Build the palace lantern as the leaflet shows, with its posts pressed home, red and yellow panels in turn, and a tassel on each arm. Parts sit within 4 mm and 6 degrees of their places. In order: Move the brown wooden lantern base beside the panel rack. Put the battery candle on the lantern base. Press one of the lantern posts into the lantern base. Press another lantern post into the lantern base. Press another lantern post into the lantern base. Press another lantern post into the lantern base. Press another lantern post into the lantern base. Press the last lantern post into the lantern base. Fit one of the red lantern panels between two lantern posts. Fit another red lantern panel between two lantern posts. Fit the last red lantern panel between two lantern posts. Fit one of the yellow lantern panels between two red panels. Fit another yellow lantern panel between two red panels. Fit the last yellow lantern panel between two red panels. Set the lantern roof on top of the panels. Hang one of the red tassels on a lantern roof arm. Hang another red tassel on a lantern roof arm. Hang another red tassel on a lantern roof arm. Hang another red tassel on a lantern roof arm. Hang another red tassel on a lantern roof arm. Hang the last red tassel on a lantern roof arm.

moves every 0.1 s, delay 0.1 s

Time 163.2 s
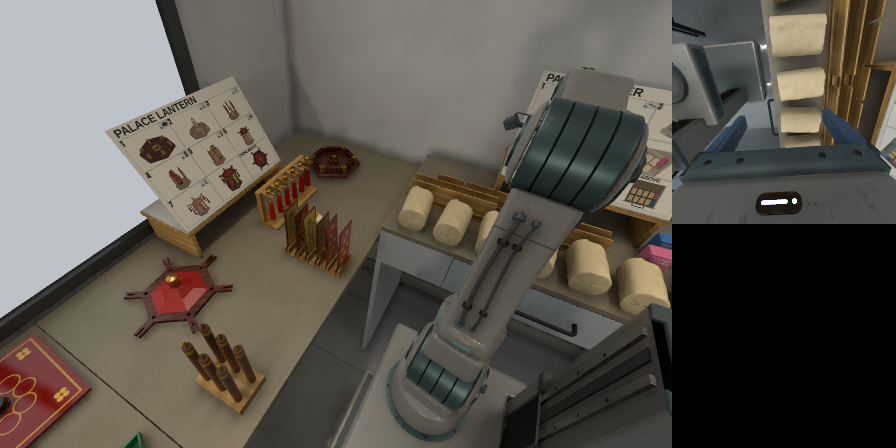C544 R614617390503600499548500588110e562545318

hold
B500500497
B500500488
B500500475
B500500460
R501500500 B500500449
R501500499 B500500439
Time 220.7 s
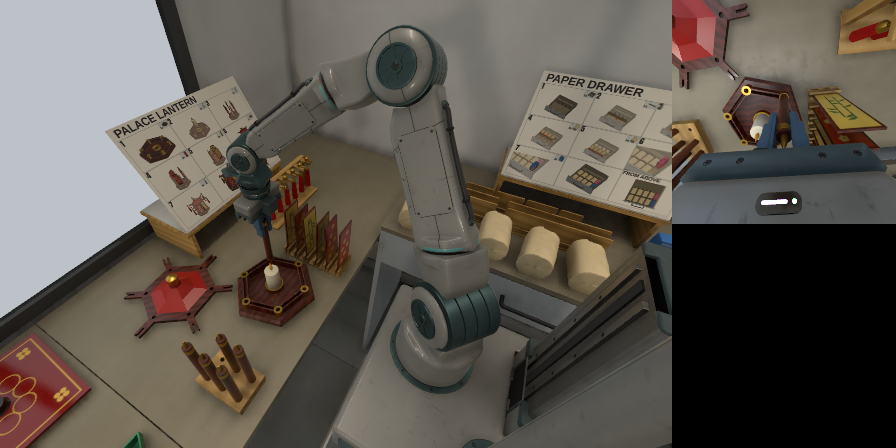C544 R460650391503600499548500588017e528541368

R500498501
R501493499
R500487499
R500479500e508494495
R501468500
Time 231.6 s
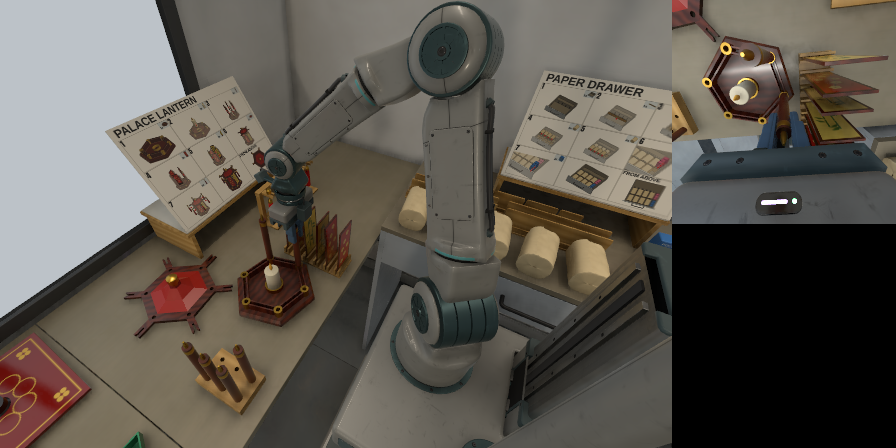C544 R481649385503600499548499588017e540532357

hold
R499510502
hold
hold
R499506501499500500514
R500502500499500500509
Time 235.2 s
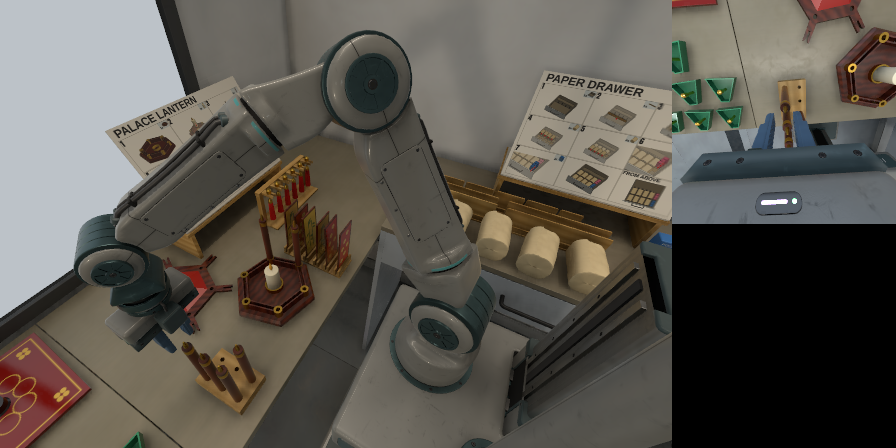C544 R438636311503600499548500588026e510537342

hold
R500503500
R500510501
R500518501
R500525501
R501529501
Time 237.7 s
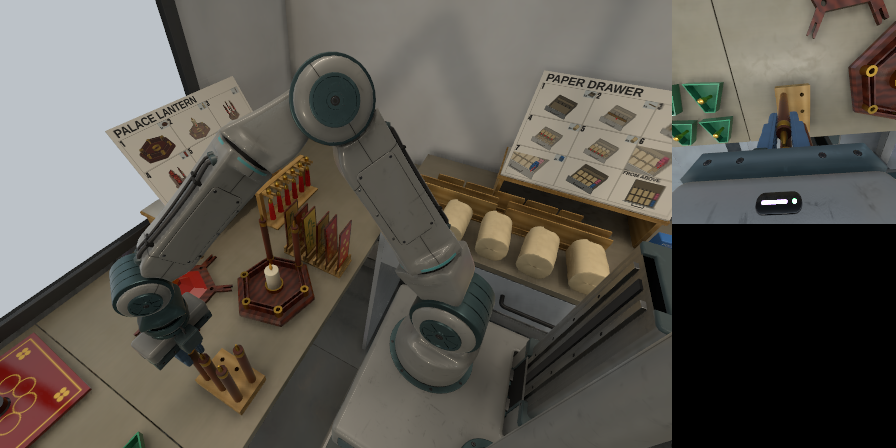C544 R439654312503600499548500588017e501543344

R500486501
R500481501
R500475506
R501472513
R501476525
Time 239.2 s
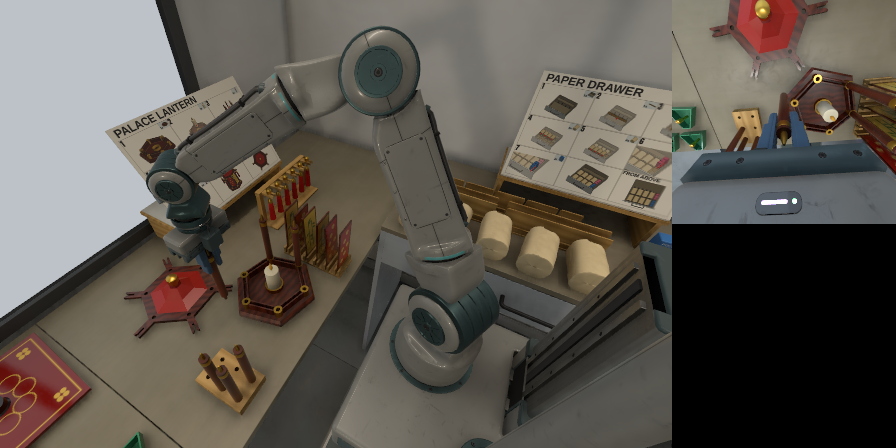C544 R440639355503600499548500588017e517539357

R507504534
R507506534
R506506532
R505505524
R505503517
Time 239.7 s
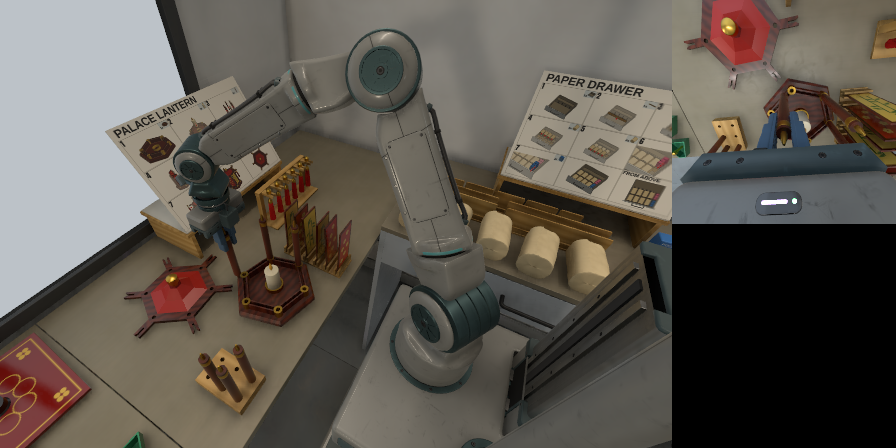C544 R444641372503600499548500588017e520541363

R504502508
hold
hold
hold
R500502501
R500504502
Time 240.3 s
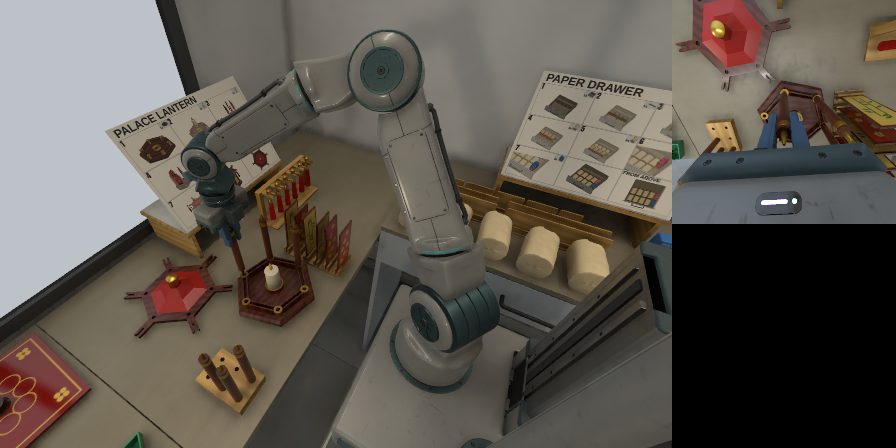C544 R445642375503600499548500588017e521542365

R500506502
R501507501
R501508500
R500508500
R499508501
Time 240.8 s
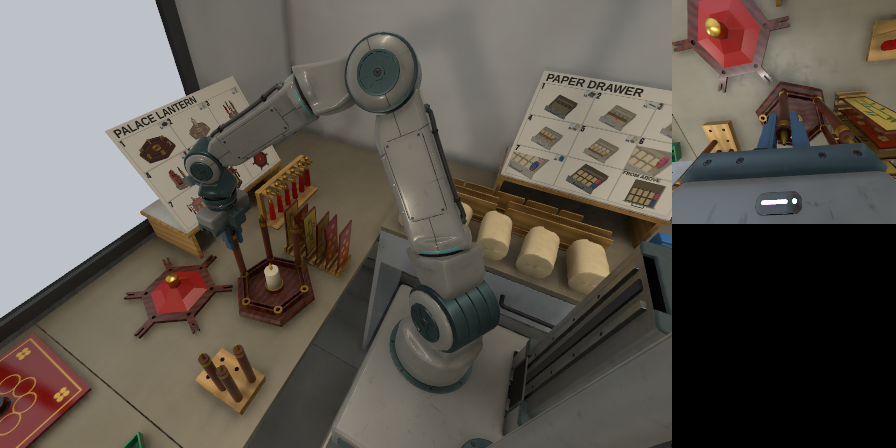C544 R445645376503600499548500588017e520543366

R500508501
R500509500
R499509500
R499508499
R499510500
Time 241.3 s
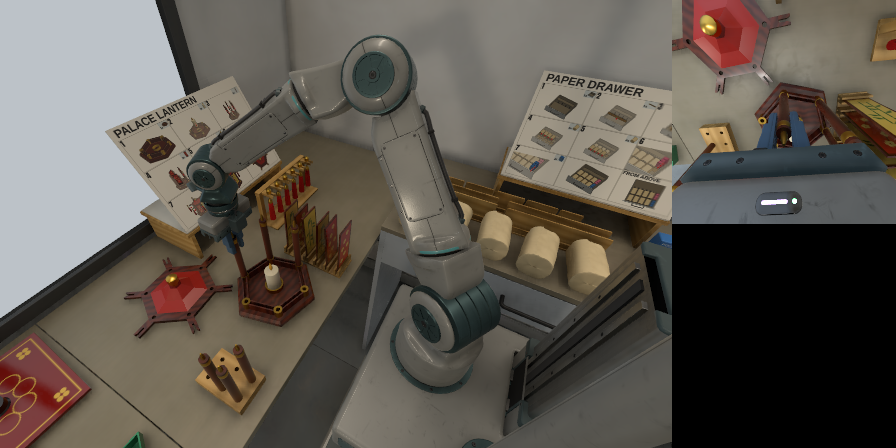C544 R445649375503600499548500588017e519544367

hold
R499510500
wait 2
R499507500500500500515
R499504500500500500509
R499503500
R500495500500500500500
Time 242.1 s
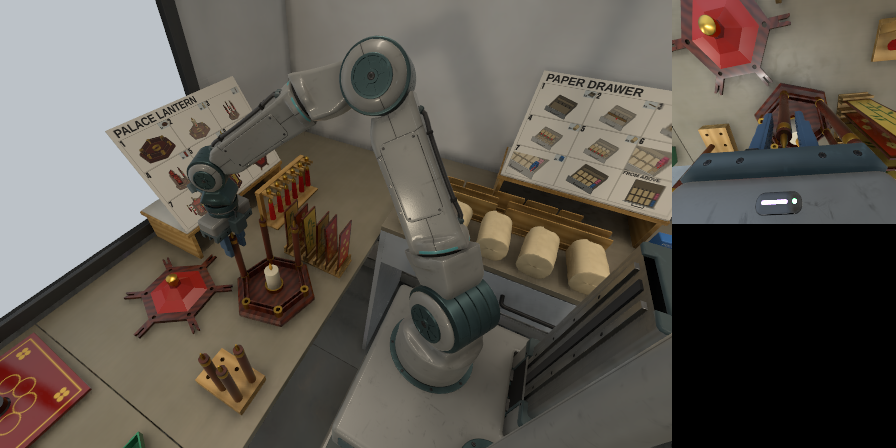C544 R445650376503600499548500588025e518544367

R501486500e505497500
R500477500
R500466500
R499462499
R500469499
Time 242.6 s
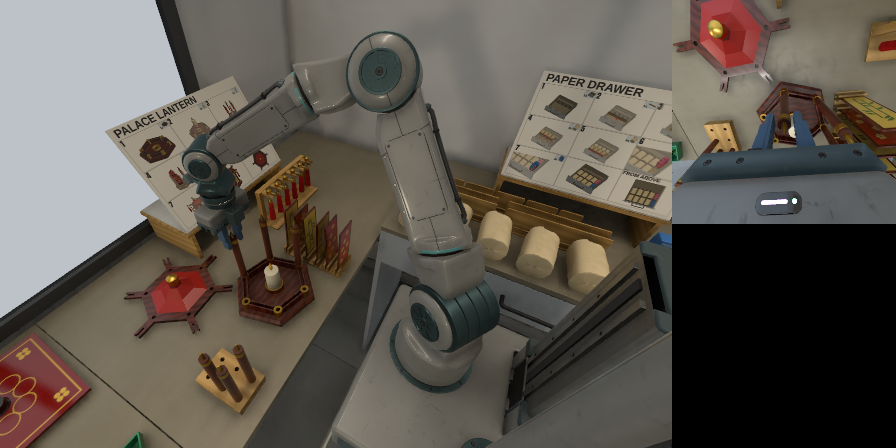C544 R445641375503600499548500588026e521542365

R500480497
R502491488
R504496477
R508498464
R510497455
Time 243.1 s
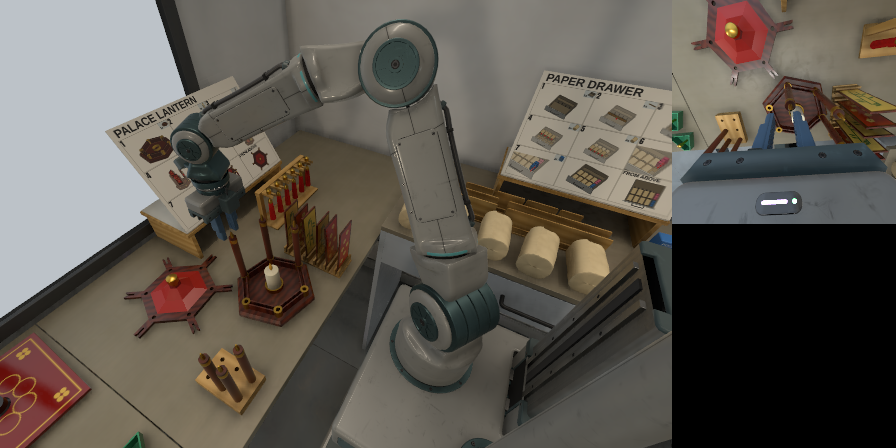C544 R446632371503600499548500588026e524537360

R511498449e507488478
R511499447
R512501450
R512501454
R513502458
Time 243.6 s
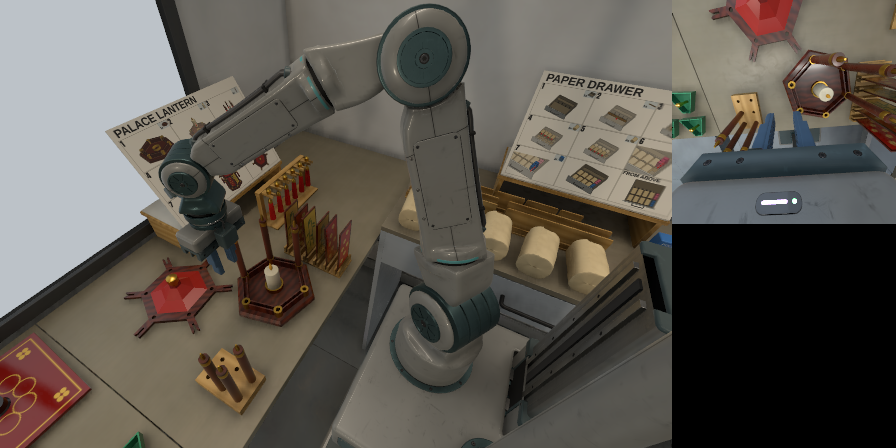C544 R451631346503600499548499588026e528531347

R513503459
R513505459
R513506460
R513507461
R514507463
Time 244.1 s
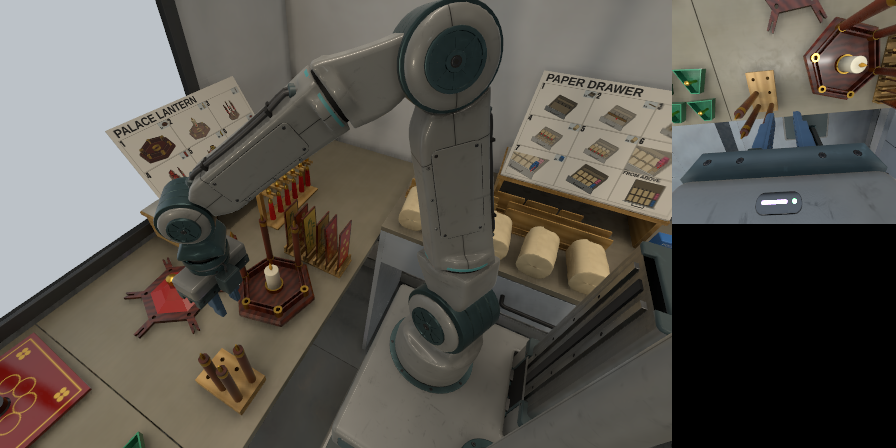C544 R457633325503600499548499588026e530528337

R512506469
R509505478
R504503489
hold
hold
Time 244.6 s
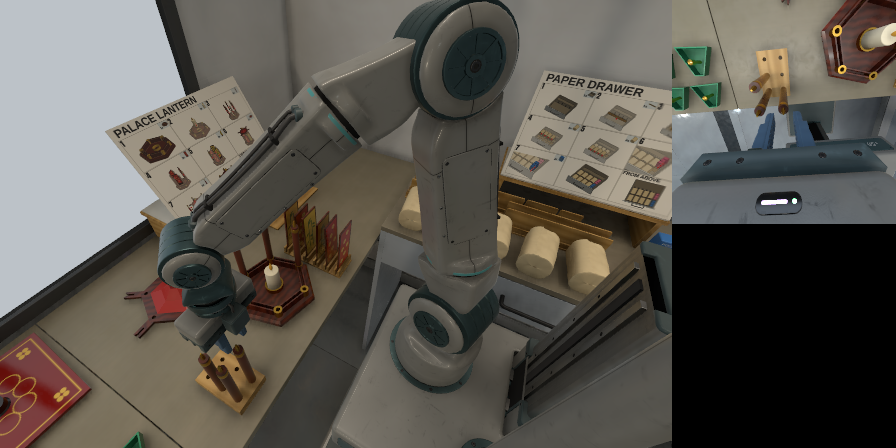C544 R462636311503600499548499588026e530527332

R500499500
hold
R500503500
R500510500
R500518500
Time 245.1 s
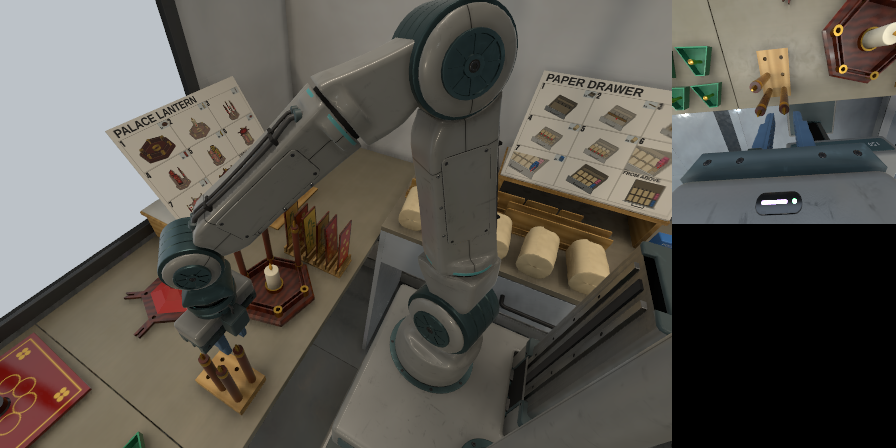C544 R462637311503600499548500588026e530527333

R500525500e482508515
R500528501
R500529501
R500526501
R500520500
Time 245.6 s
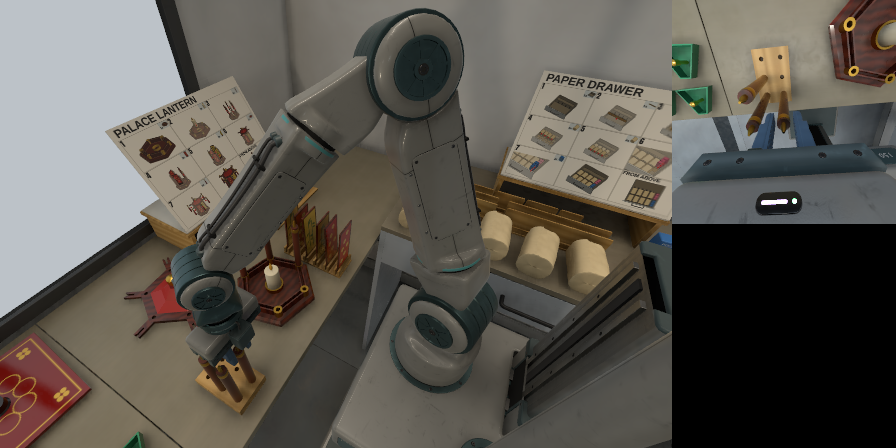C544 R462650311503600499548499588026e521531338

R500512500
hold
hold
hold
R500500500500500500493
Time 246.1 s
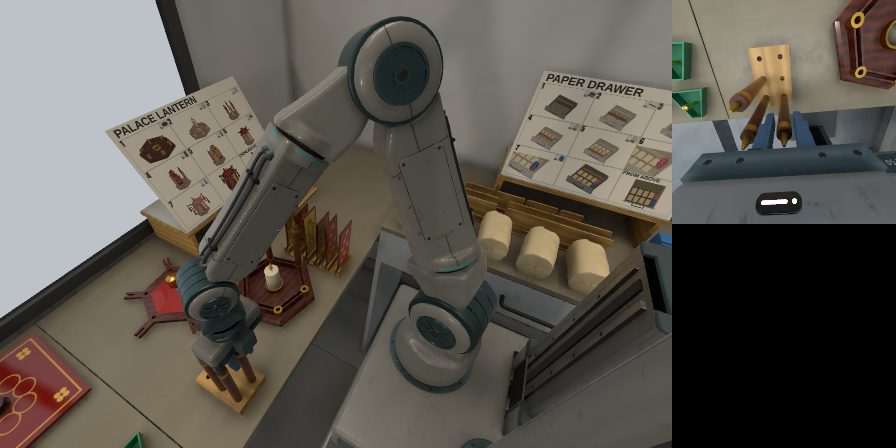C544 R462654311503600499548500588026e517533340

hold
hold
hold
R500500500500500500481
hold
hold
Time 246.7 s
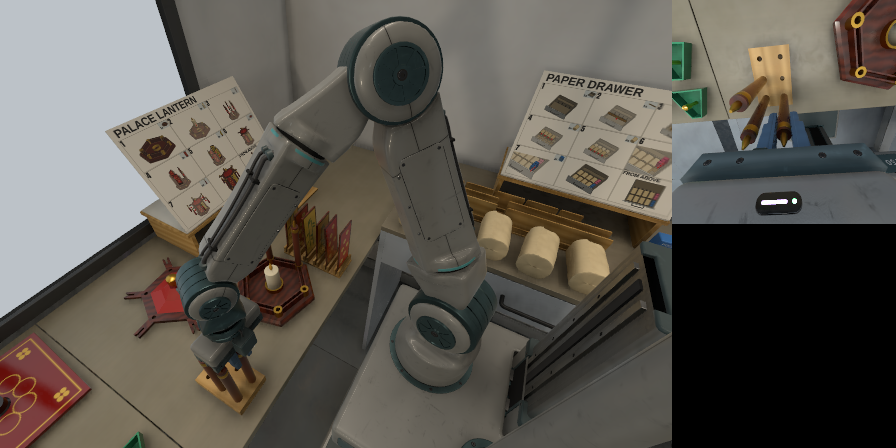C544 R462654311503600499548500588017e517533340

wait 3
R500496500
R500492500
R500485500
R500480501
R503473507
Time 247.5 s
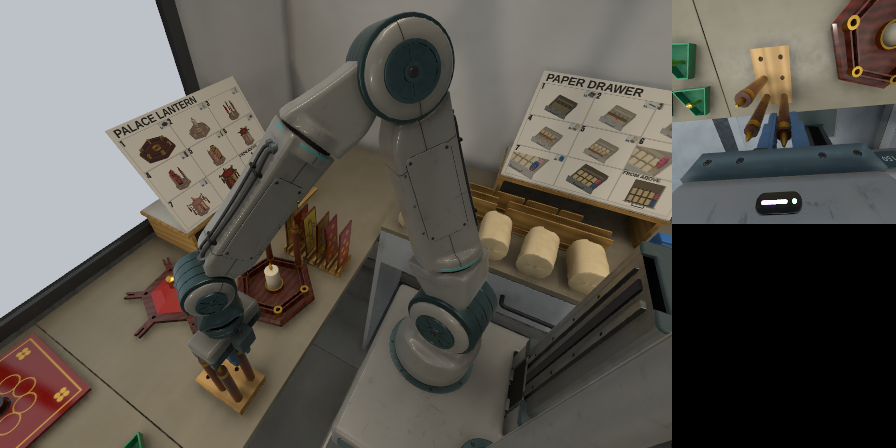C544 R461650311503600499548500588017e519532339

R507470514
R513475525
R517485533
R519493540
R520497542
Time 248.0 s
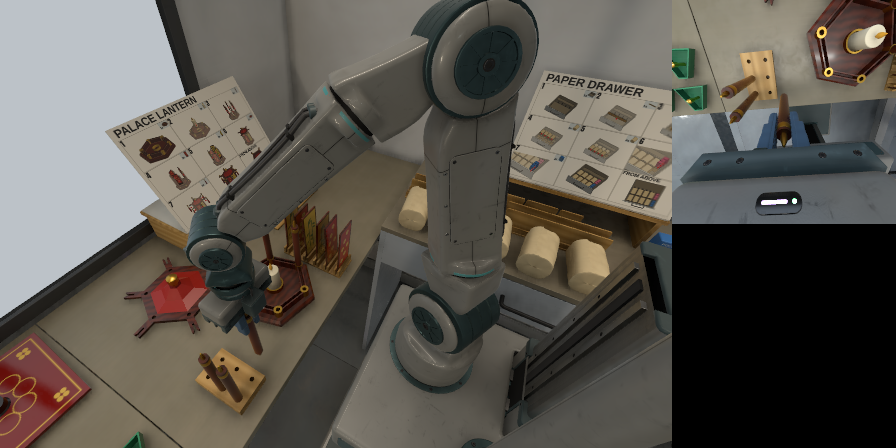C544 R467639322502600499548500588017e534526332

R519499544
R519499544
R518499543
R518500541
R517502539
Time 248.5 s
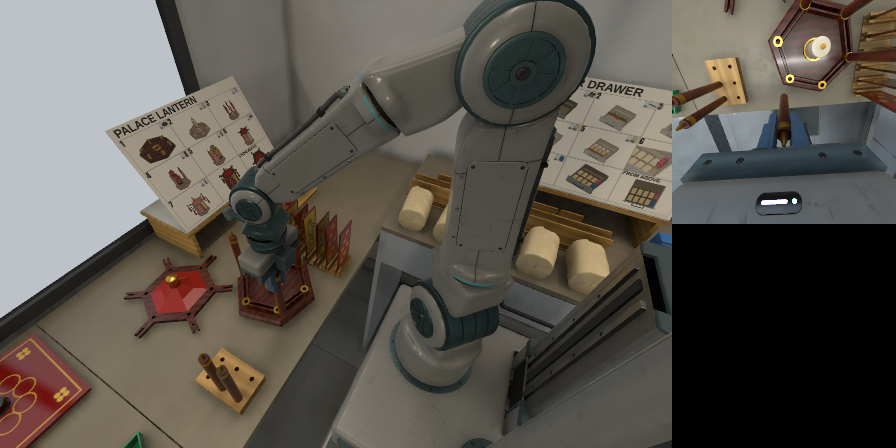C544 R477638344503600499548500588017e542524325

R516504537
R515506534
R514507531
R511507524
R507505516e502501514
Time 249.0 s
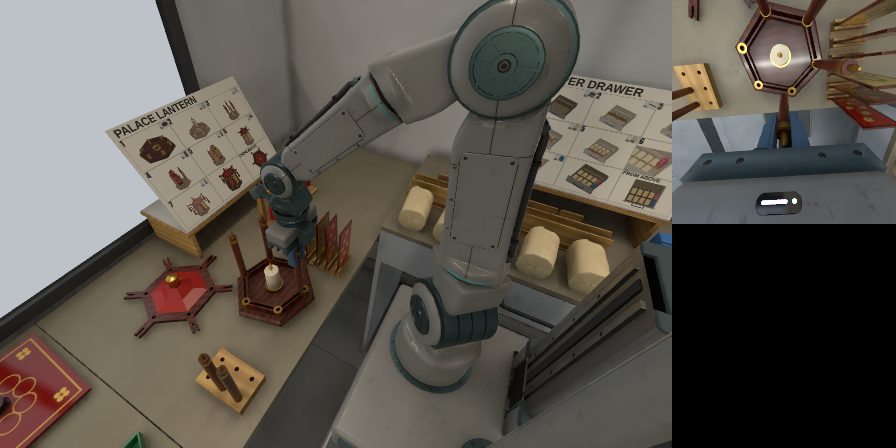C544 R485641361503600499548500588017e543524329

R503503508
hold
R500500500
hold
hold
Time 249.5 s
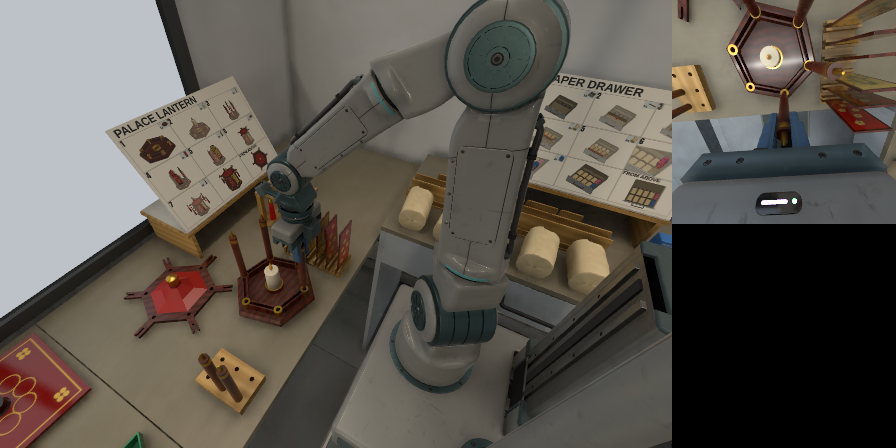C544 R486642364503600499548500588017e544525333

R499502501
R498504502
R499506502
R500507501
R500508500
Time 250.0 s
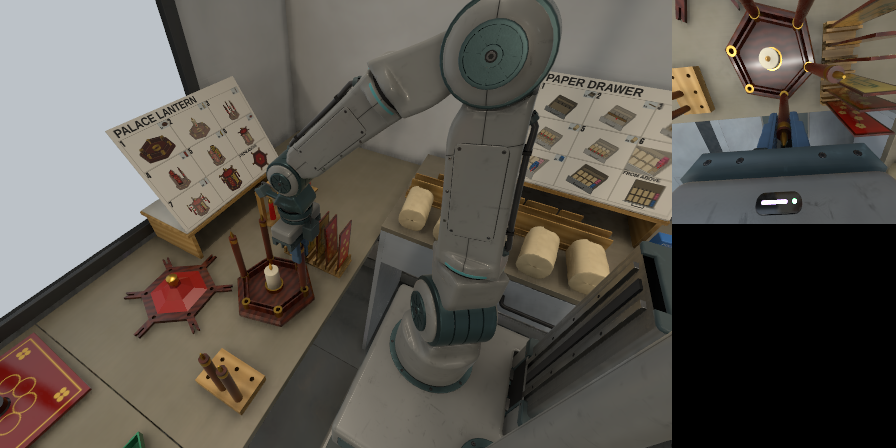C544 R486644365503600499548500588017e544525335

R500509500
R500509500
R500508500
R500507500
R500508500
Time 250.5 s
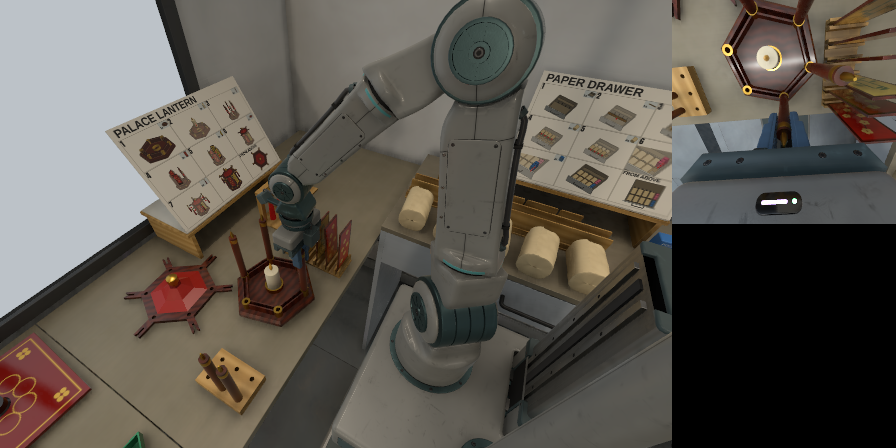C544 R486648365503600499548500588017e542526339

R500508500
R500510500
hold
hold
hold
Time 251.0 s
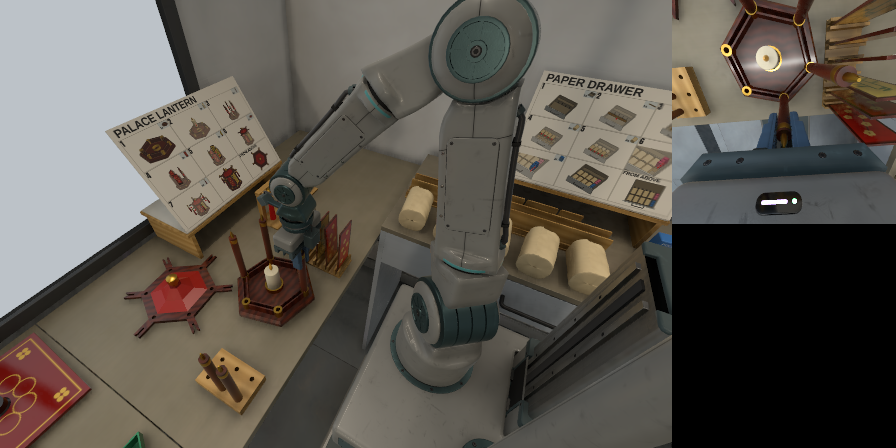C544 R486649365502600499548499588017e542526341

R500506499499500500515
R500503499499500500509
R500501500
R501494500
R500485500
R499476501
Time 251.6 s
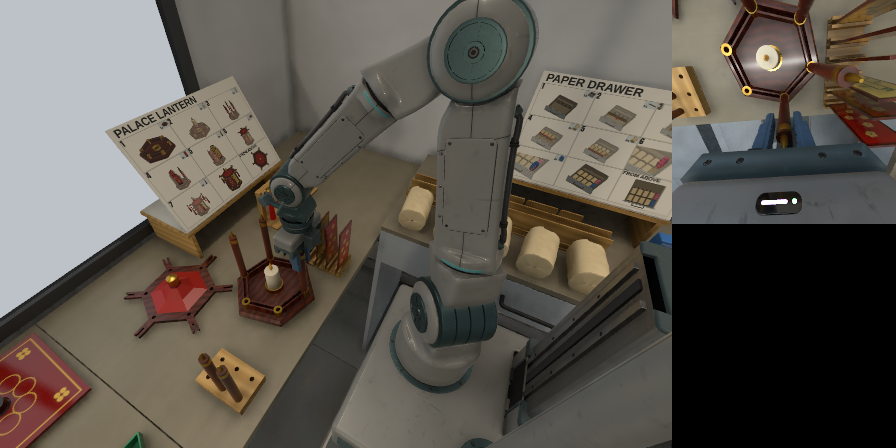C544 R486649365503600498548500588026e542527341

R499466501
R500462500
R499469499
R498481496
R492492489
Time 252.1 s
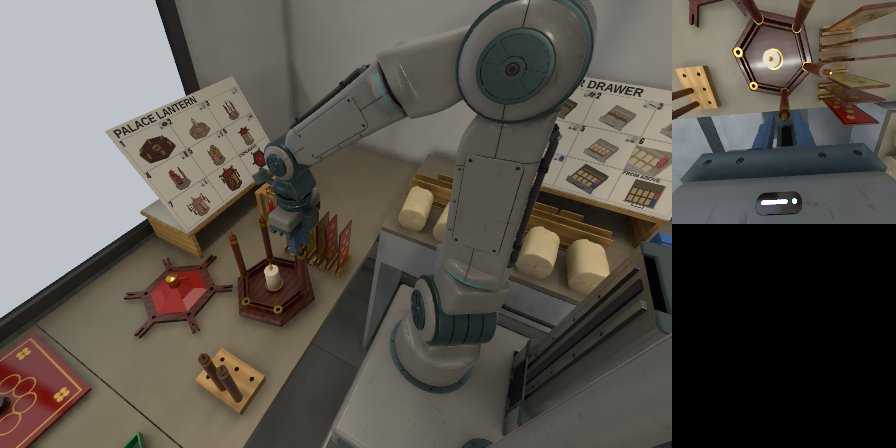C544 R486634364502600499548500588026e545524325

R487497478
R481499466
R477499458
R473499454
R472500453500500500500
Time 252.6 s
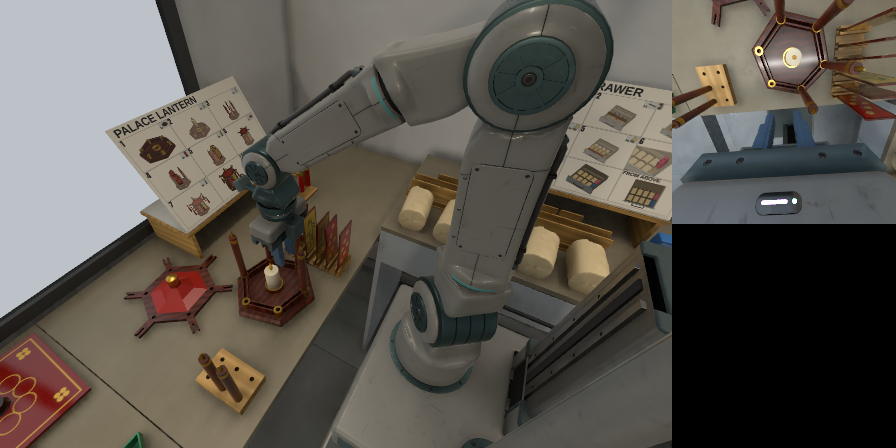C544 R478631352503600499548500588026e544524322

R473501455
R475502458
R475503462
R476504464e475509528
R475505465
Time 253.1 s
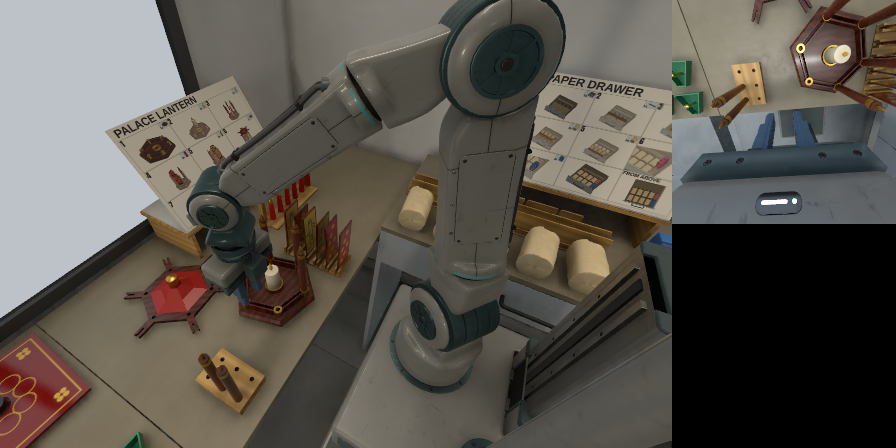C544 R464632330503600499548499588026e538525332

R475505465
R475506465
R476507467
R480506473
R485504481
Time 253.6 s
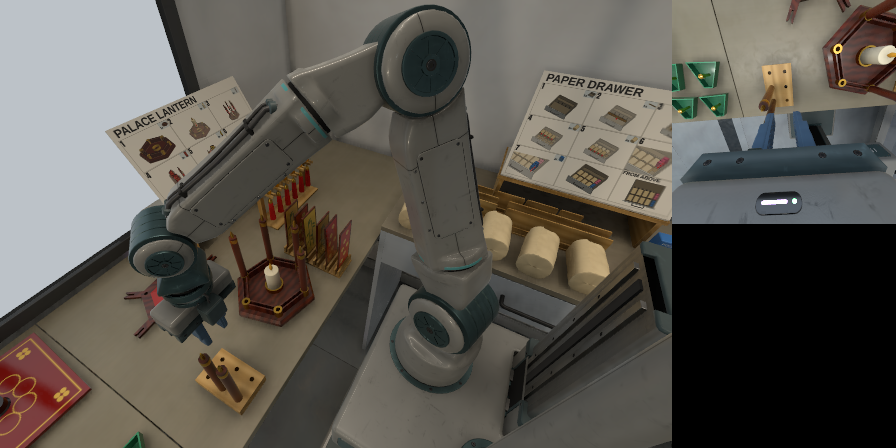C544 R452635313503600499548500588026e521531340

R493502490
hold
R500500500
hold
hold
R500506500
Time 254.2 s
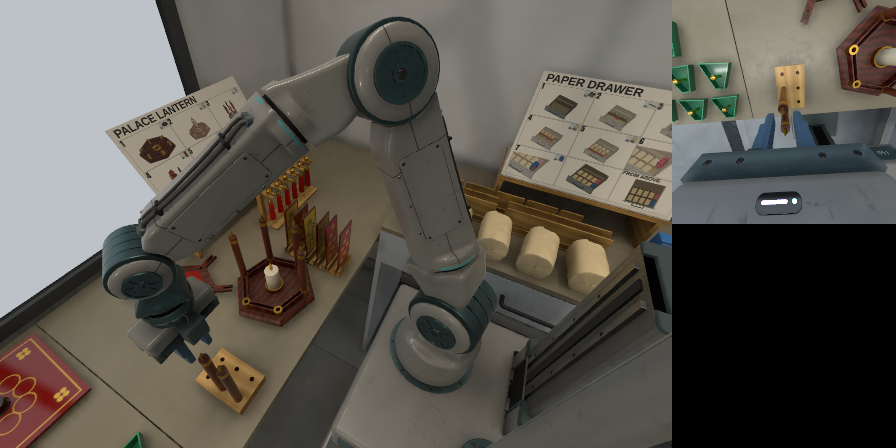C544 R448636307503600499548500588026e516533340

R500513500
R499522500
R499527499e483510507
R500530499
R500530499
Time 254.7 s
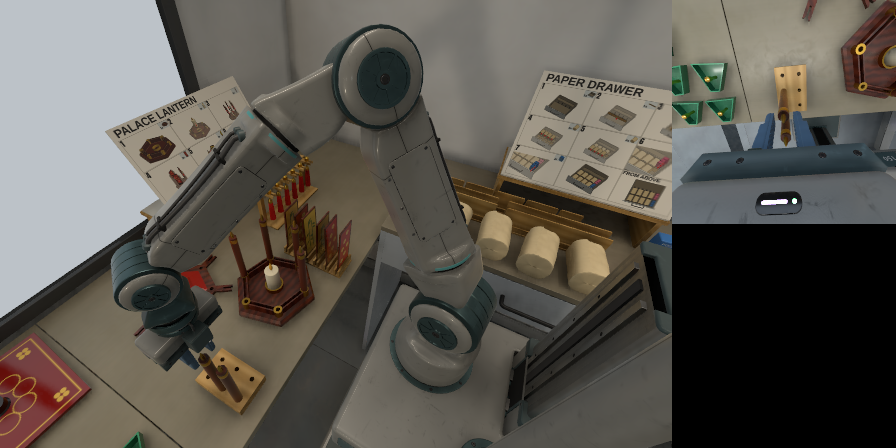C544 R447644307503600499548500588026e511536342

R500523499
R500516499
hold
R500503500
R500500500
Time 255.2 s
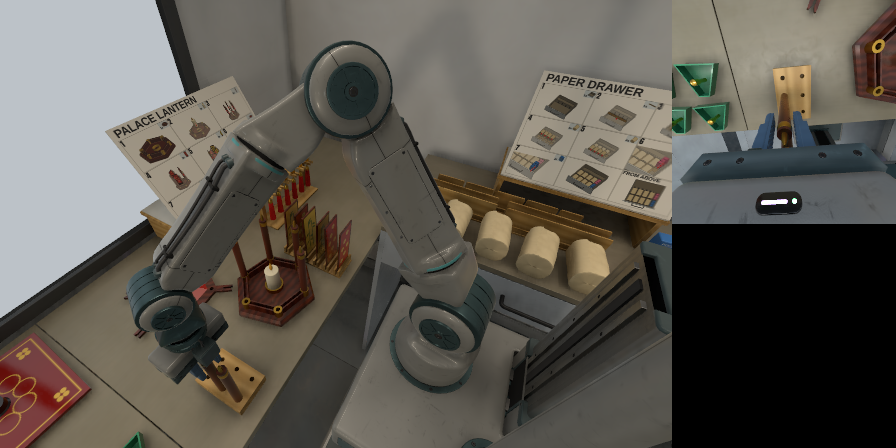C544 R447654307503600499548500588026e505540343

R501500500500500500493
hold
hold
hold
R500500500500500500481
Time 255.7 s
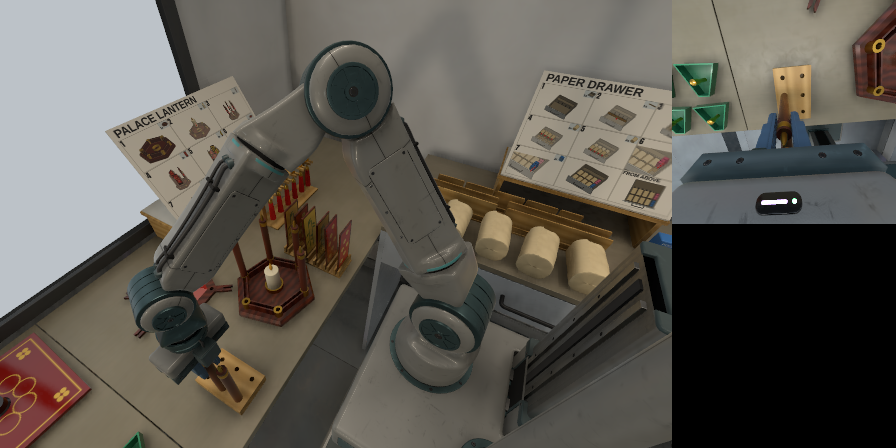C544 R447654307503600499548500588019e505540343

hold
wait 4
R500496500
R500492501
R500485501
R500480502
